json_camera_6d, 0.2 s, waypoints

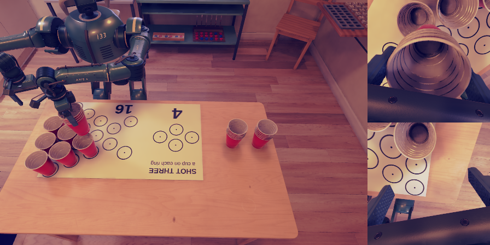R -689 -107 962, 0 58 81, -94 27 -20, 110. L -477 -32 891, -1 58 81, -47 -72 51, 93. Base. Camera 975, 1 -58 -81
{"right": {"position": [-0.689, -0.107, 0.962], "rotation": [0.331, 0.767, -0.550, -0.944, 0.267, -0.196], "gripper": 0.110}, "left": {"position": [-0.477, -0.032, 0.891], "rotation": [-0.885, 0.374, -0.278, -0.466, -0.720, 0.514], "gripper": 0.093}, "base": [0.000, 0.000, 0.000]}

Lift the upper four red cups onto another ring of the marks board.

{"right": {"position": [-0.689, -0.107, 0.962], "rotation": [0.331, 0.766, -0.550, -0.943, 0.267, -0.197], "gripper": 0.110}, "left": {"position": [-0.477, -0.043, 0.899], "rotation": [-0.826, 0.453, -0.334, -0.563, -0.673, 0.479], "gripper": 0.092}, "base": [0.000, 0.000, 0.000]}
